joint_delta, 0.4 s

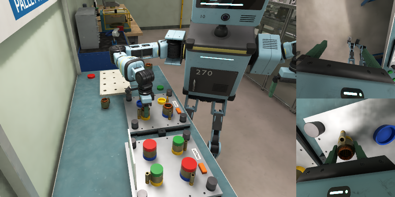R joints 108 68 -88 120 -93 89 -65, 417 -327 951, 0 0 -100, -89 -45 0, 48. L joints -5 123 46 123 121 -85 52, 373 294 1127, 0 0 -100, 0 -100 0, 110. Torso joints 444. Base. Camera 1223 -86 1589, -81 -22 -55, -27 96 0

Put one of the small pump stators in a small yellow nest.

R496500499499497497499490 L500500500500500500500500 B500500500
